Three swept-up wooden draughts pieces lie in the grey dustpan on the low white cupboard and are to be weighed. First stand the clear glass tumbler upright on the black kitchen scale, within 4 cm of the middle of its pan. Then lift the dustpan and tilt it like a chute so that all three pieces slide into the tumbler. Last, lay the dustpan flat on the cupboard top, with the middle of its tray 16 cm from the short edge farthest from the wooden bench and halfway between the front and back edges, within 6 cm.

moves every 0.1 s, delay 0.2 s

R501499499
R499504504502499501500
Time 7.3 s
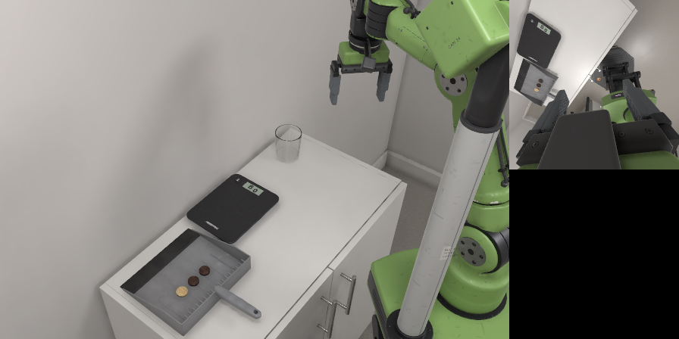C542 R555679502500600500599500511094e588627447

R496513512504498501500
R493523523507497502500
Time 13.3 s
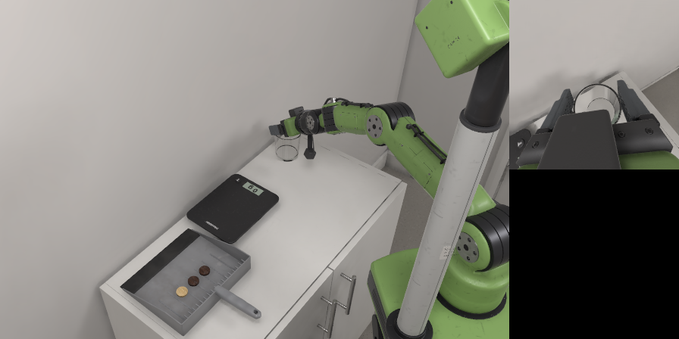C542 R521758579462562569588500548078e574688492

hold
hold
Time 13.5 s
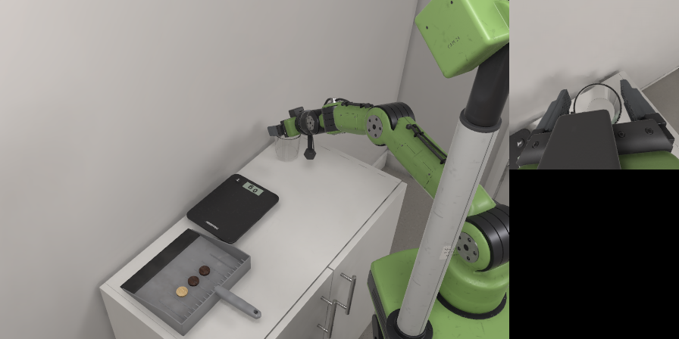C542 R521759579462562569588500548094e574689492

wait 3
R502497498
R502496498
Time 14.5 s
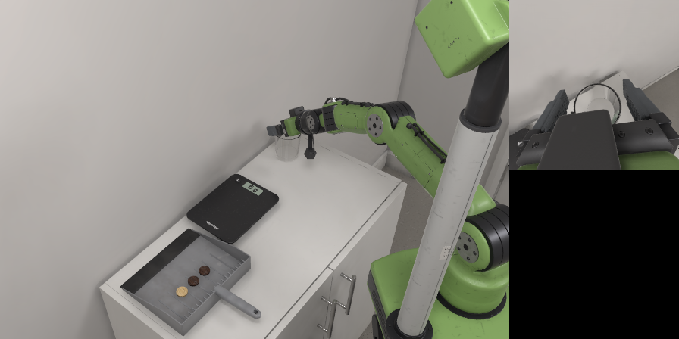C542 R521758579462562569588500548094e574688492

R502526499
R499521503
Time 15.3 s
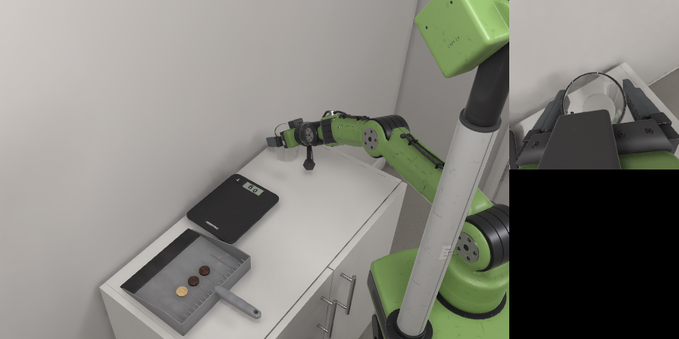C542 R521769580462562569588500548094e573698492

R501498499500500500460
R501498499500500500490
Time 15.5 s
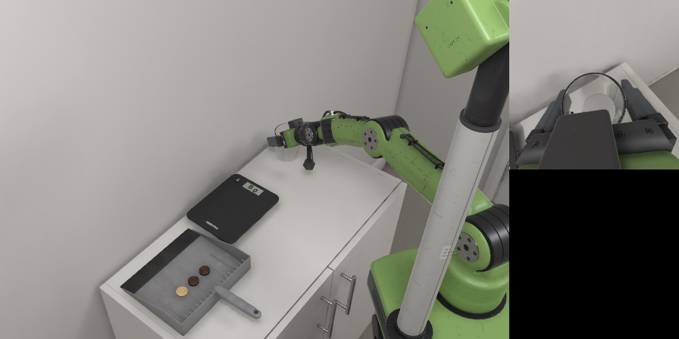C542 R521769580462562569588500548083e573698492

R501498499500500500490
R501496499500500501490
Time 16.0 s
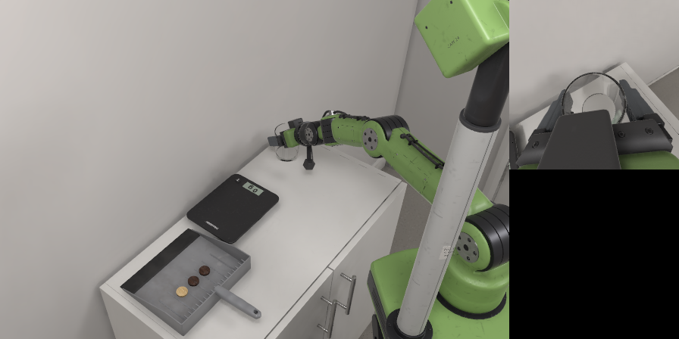C542 R521768580462562569588500548083e573697492

R502471498
R502480499
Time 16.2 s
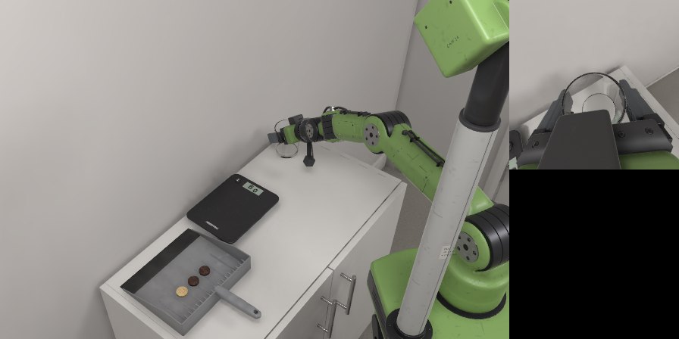C542 R521761580462562569588501548083e573692492

R502491499
hold
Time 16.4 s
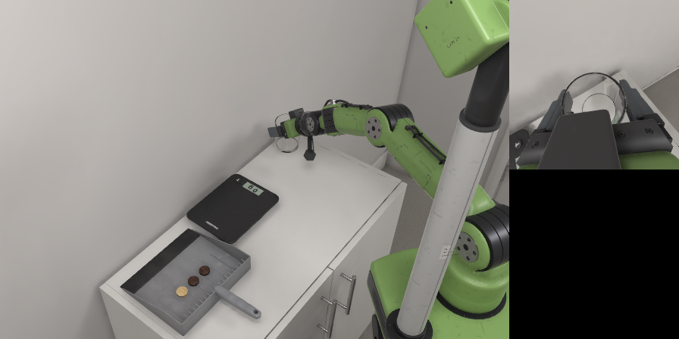C542 R521758580462562569588501548083e574688492

hold
R494497490501498500500
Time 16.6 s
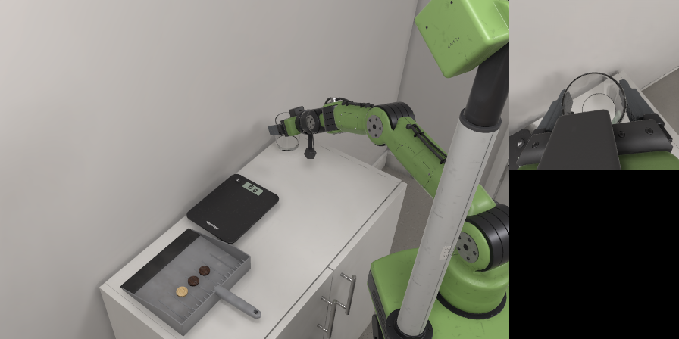C542 R521759580462562569588501548083e574688492

R487497479501497500500
R479497467500495500500
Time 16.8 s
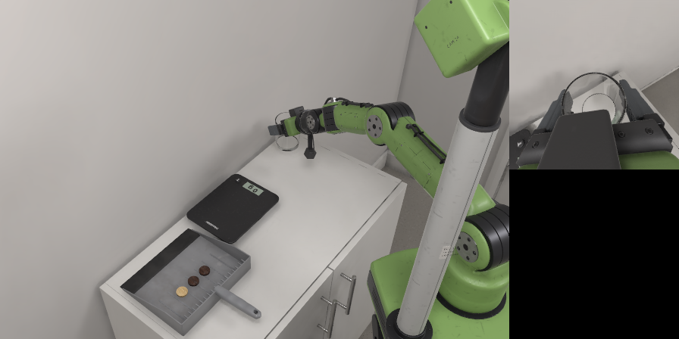C542 R520758579461561569587500549083e574688492

R474498460499493500500
R471498456500492500500
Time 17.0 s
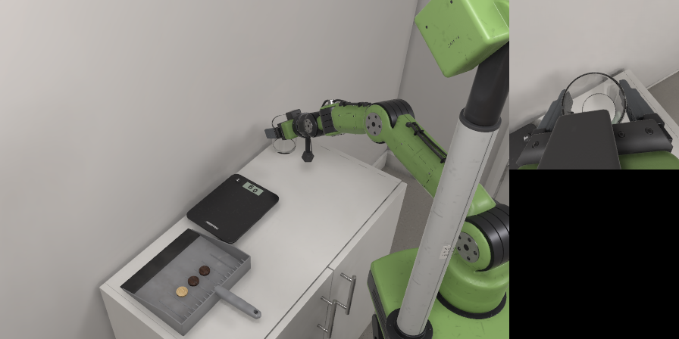C542 R516758573459561568585500552083e572684490

R470498455500491500500
R469498454500490500500
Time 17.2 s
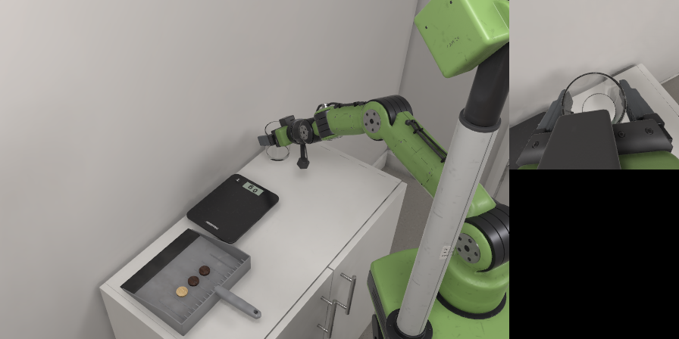C542 R510758564455561565582500557083e569680487

R469498454500490500500
R469497453500489500500
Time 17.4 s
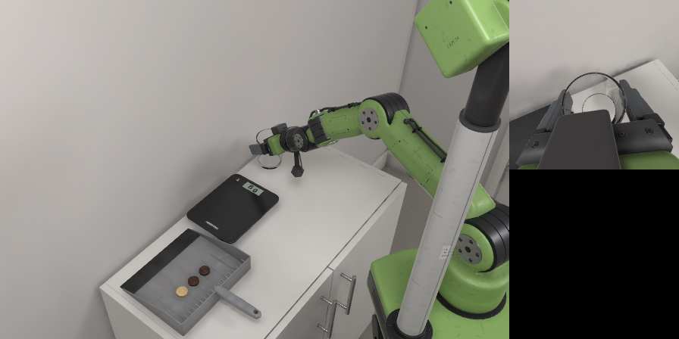C542 R501758552450561561577500564083e566677485

R470498454500489500500
R470498454500490500500
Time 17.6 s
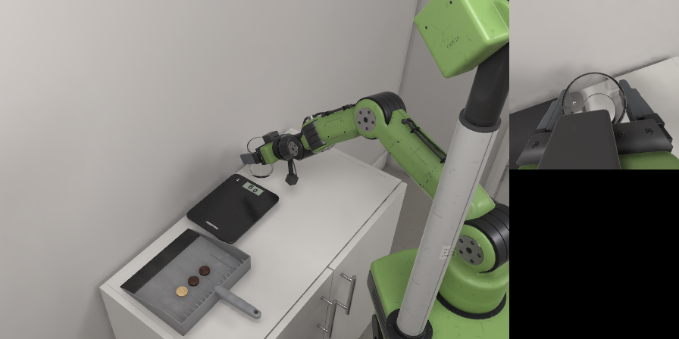C542 R495758543445561557572500570083e564675482

R470498454500491500500
R470498454499491500500
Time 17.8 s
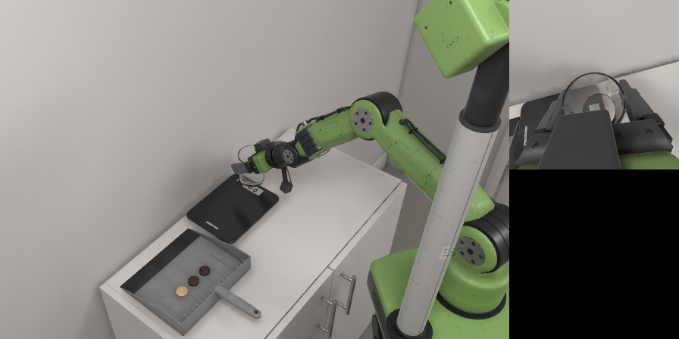C542 R490758536442561554568500573083e561674479

R472499457499492500500
R479506467500495500500
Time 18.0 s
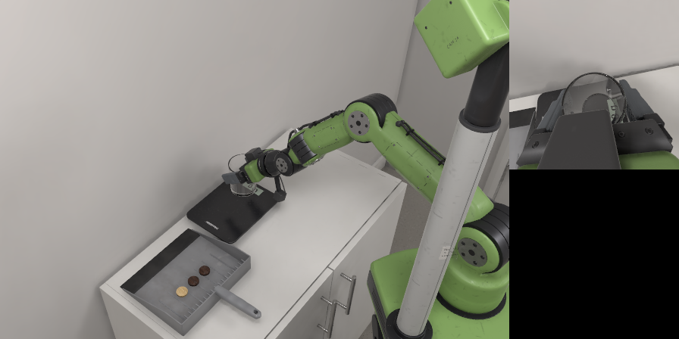C542 R482758524438562549562500579083e557673476

R487513479500497500500
R495514490
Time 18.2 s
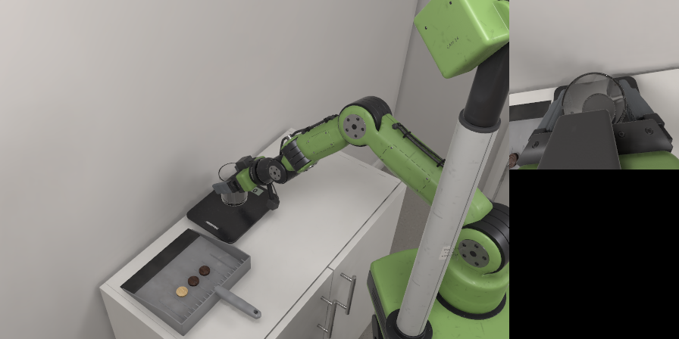C542 R478760519437562547560500580083e554674473

R500510496
hold
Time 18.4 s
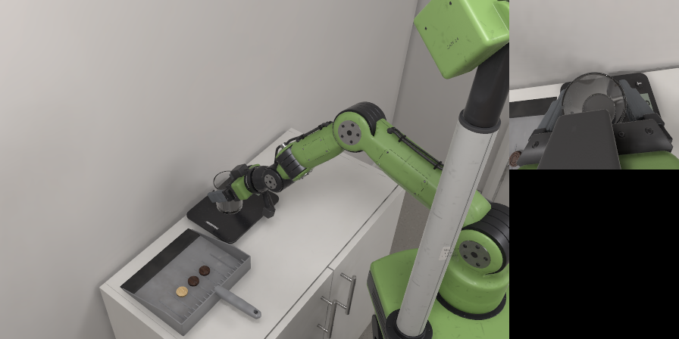C542 R476763517437562546559500581083e553677473

hold
R501499499
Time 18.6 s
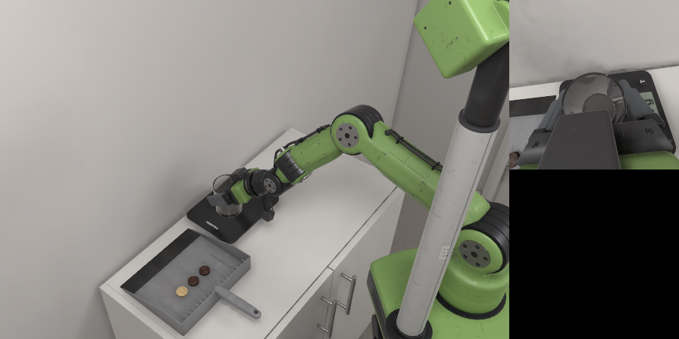C542 R477764516436562546559500581083e552678473

hold
R501499499500500501514
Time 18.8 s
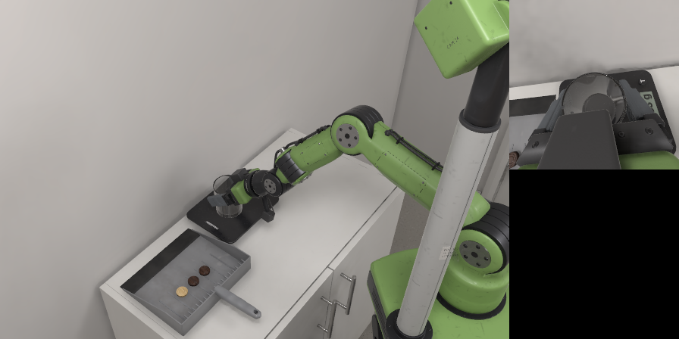C542 R477764516437562546559500581083e552678473

hold
R501499499500500500500
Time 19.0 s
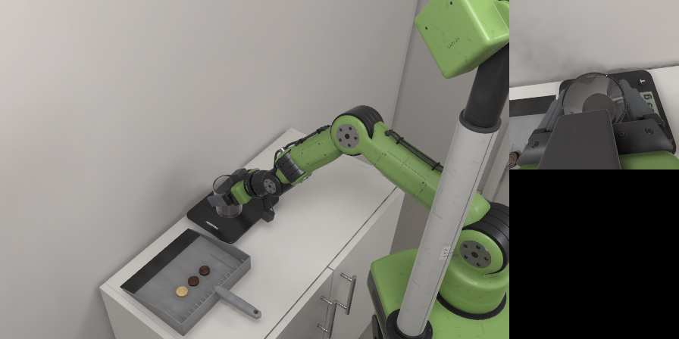C542 R477764516436561546559500581083e552678473

hold
hold
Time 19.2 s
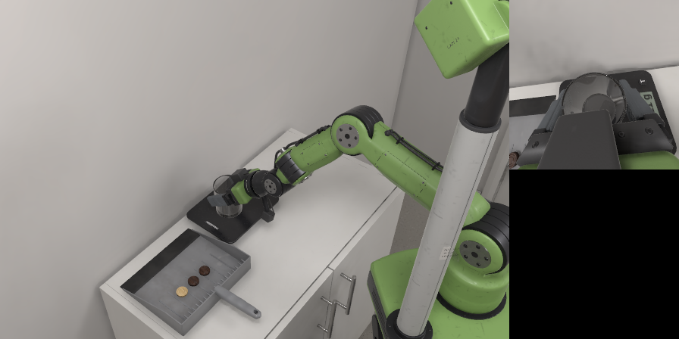C542 R477765516436562546559500581087e552678473

hold
hold
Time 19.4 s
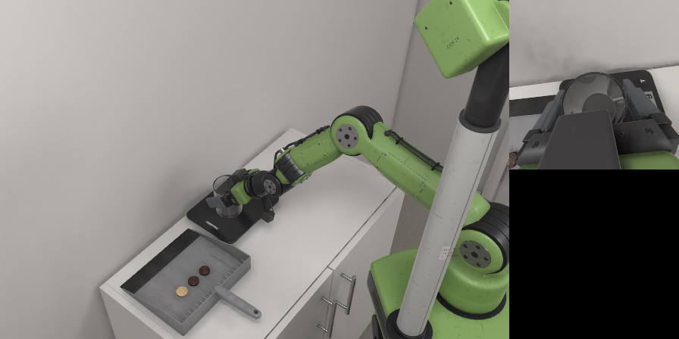C542 R476765516437562546559500581094e552678473

hold
R505487496
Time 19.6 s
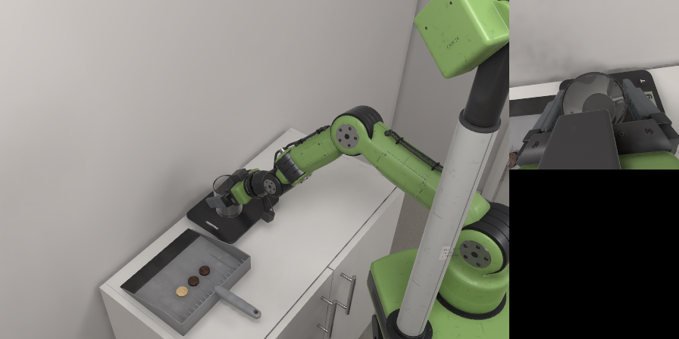C542 R477765516436562546559500581094e552678473

R510475492
R515462487e515464496
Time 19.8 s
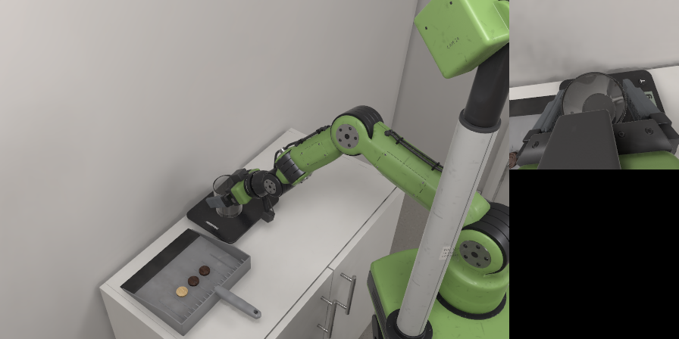C542 R477763516436562546559500581094e553676473

R518459480e516459491
R514470465498500497500
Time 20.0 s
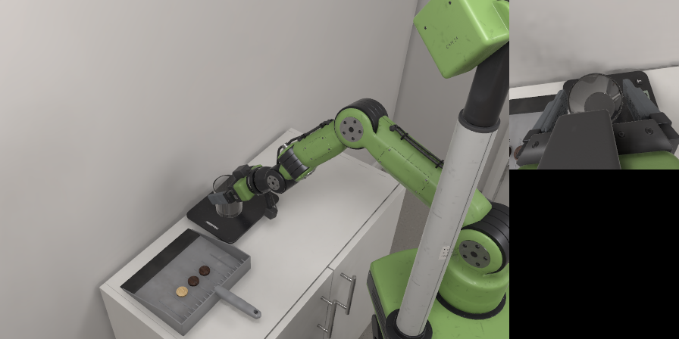C542 R481754513436561546559500581094e555669472

R508487450496501495500
R503500442495501493500
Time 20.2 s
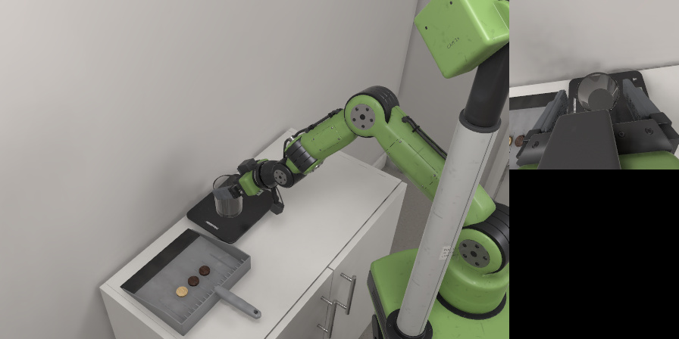C542 R483749505438564545559500581094e558661468

R502505441495501492464
R503506440494502491500
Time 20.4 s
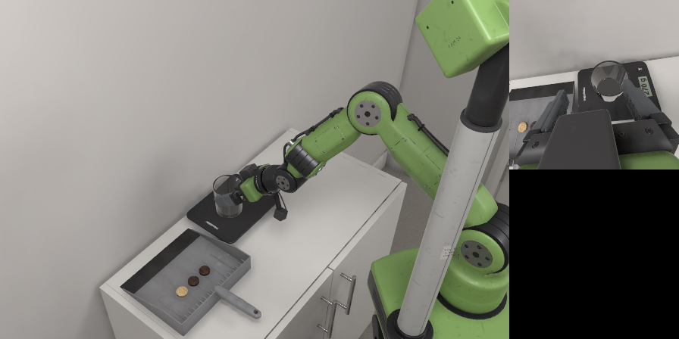C542 R484749496440567544559500581094e555657463

R503507440493502491500
R503507440493502491500
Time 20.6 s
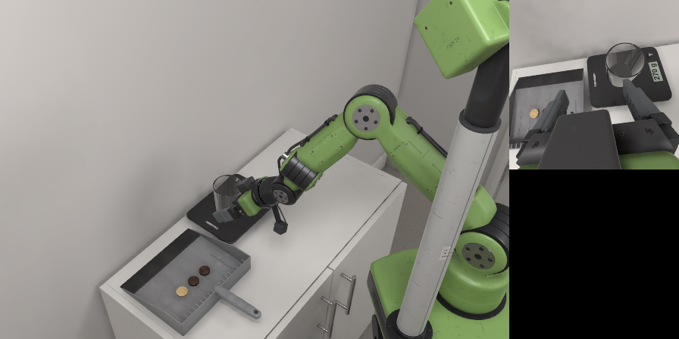C542 R484751484445572542560500580094e552655456

R503507440494502491500
R503506440494501492500
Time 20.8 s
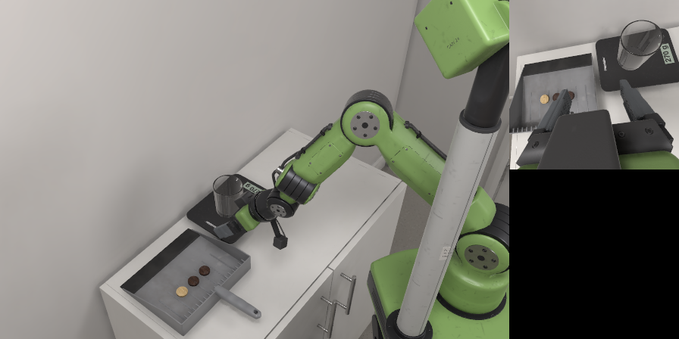C542 R484752471450578538561500579070e549654450

R503506440494501492500
R503507442494501492500
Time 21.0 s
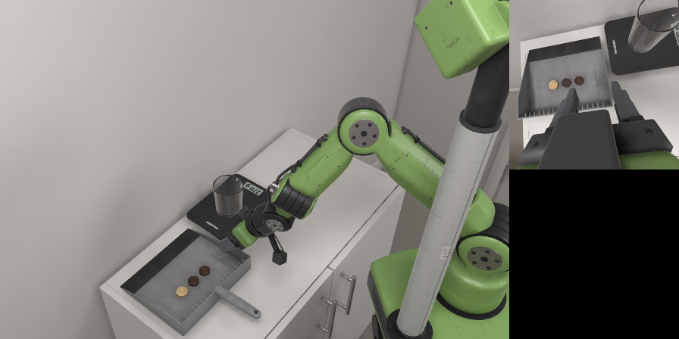C542 R485754456456583534562500579058e547654444

R502510446495501494500
R500517464497501496500
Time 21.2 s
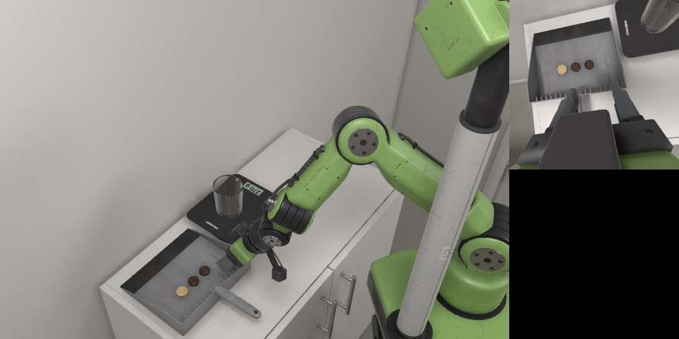C542 R485755447460586532562500578058e544655437

R497523482
R498517495
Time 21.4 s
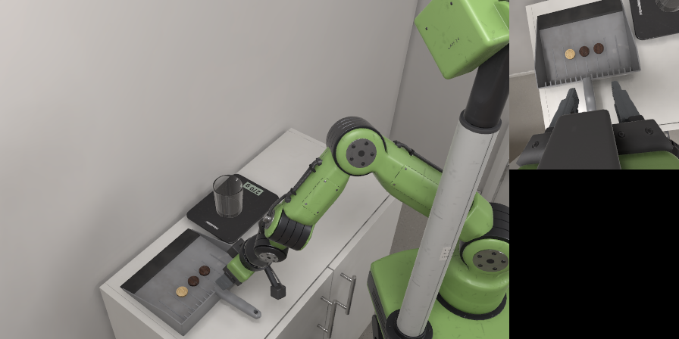C542 R485760437463588530563500577058e542657433

hold
R501498500500500500500
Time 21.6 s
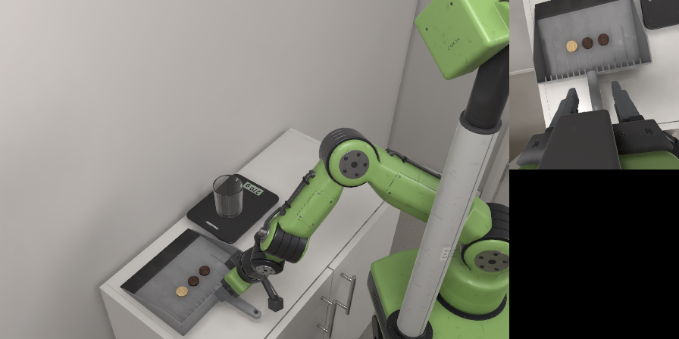C542 R484764437464588530563500577058e539661432

R501498500
hold
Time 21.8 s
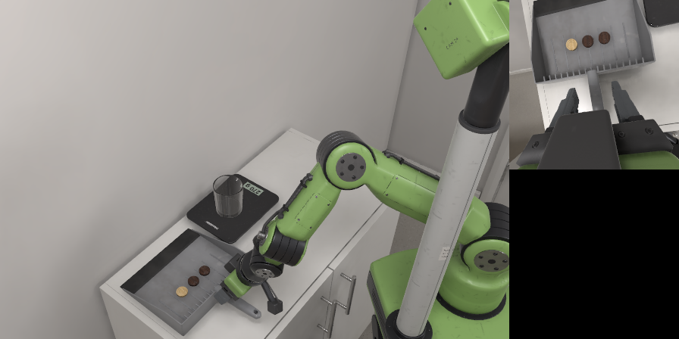C542 R484763437464588530563500577058e539661432

hold
hold
R501499501
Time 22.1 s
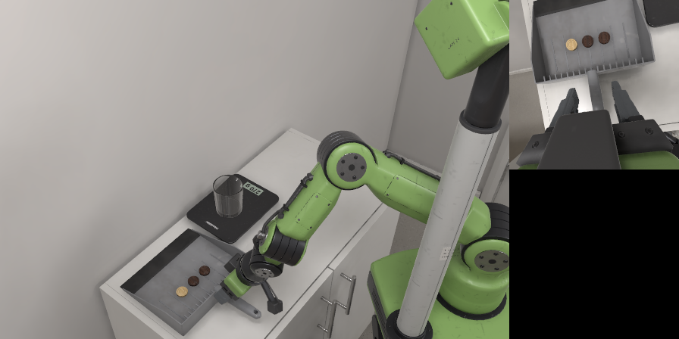C542 R484763437464588530563500577058e539661432

hold
hold
hold
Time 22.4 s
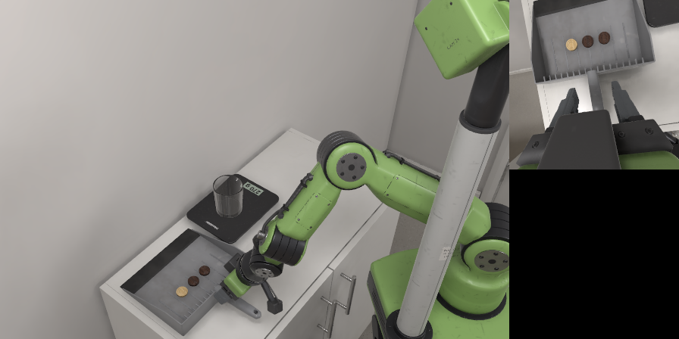C542 R484764437464588530563500577058e539661432

R500509500
R498520502
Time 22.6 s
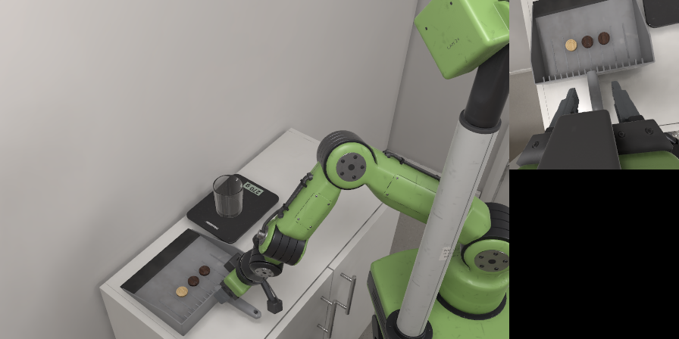C542 R484764437464588530563500577058e539661432

R496529504500499500500
R494530505
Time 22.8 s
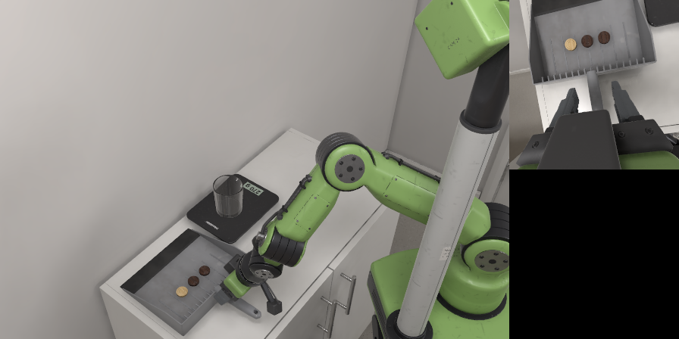C542 R483768437464588530563500577058e537665432

R492524507
R492516507
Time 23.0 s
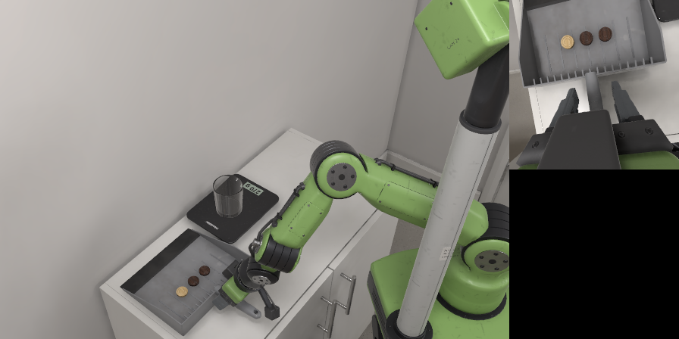C542 R482776439464588530563500578058e535670433

R495507505
hold
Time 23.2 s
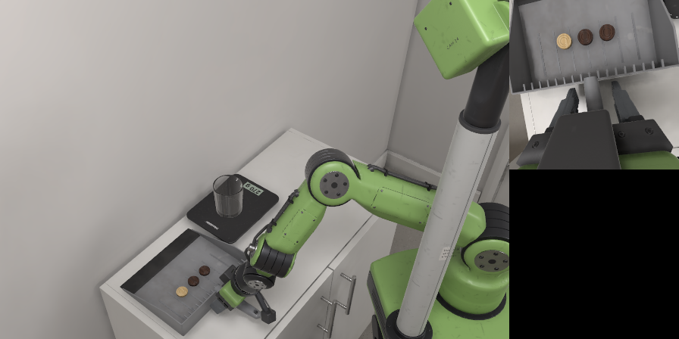C542 R480779440464588530563500578058e534674433

hold
R501498500500500500460
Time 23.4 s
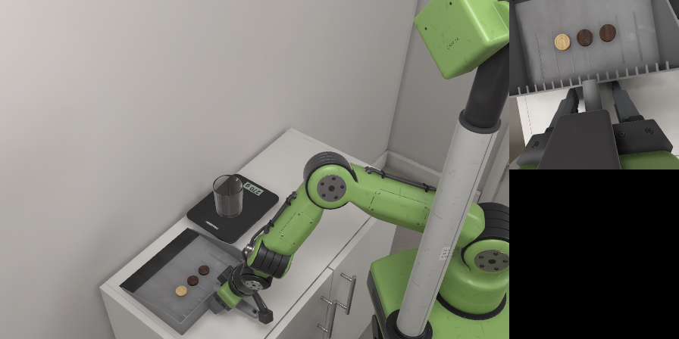C542 R479779441464588530563500578058e533675434

R501498500500500500460
R501499500500500500460
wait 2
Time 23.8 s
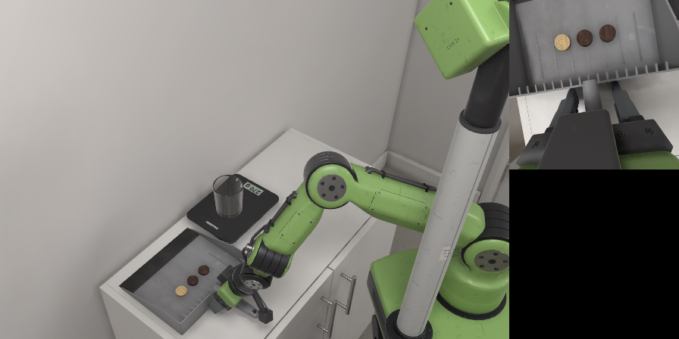C542 R479779441464588530563500578054e533675434

R501498499500500501460
R501498499500500501467
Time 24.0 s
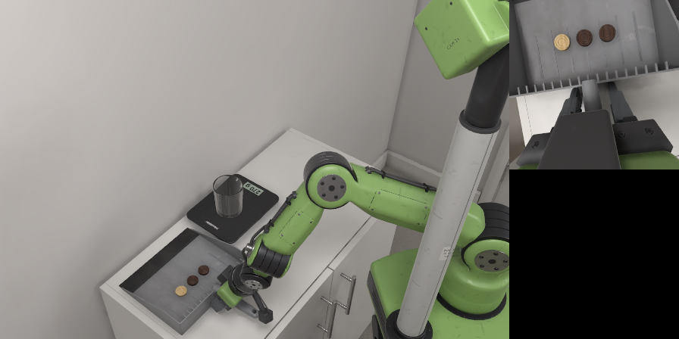C542 R479779441464588530563500578027e533675434

hold
R500497500500500500500
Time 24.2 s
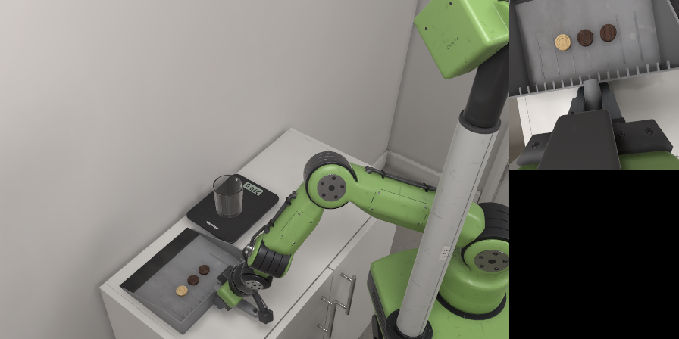C542 R479779441463588530563500578026e533675434

R500492500
R501485500
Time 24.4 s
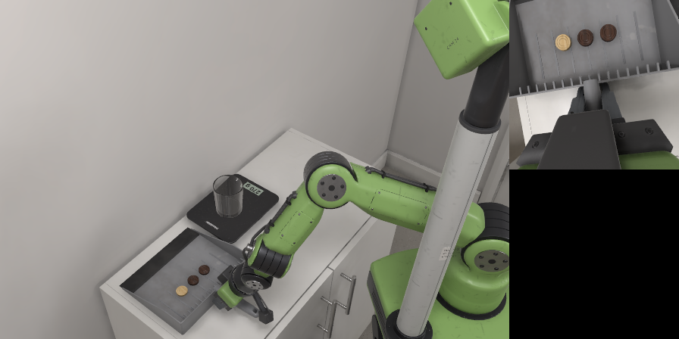C542 R479779441464588529563500578026e533675434

R501477500
R501472499
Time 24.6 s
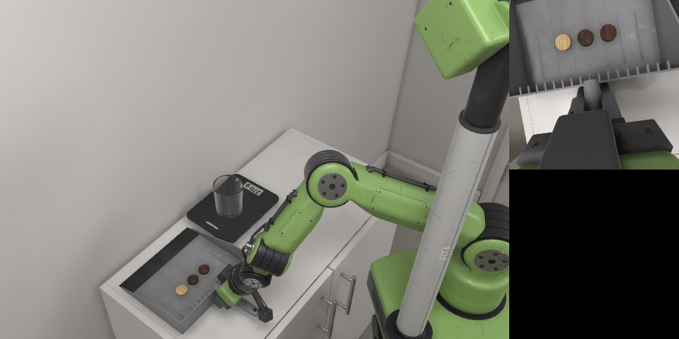C542 R479777441464589529563500578026e534673434

R501472499
R500475499
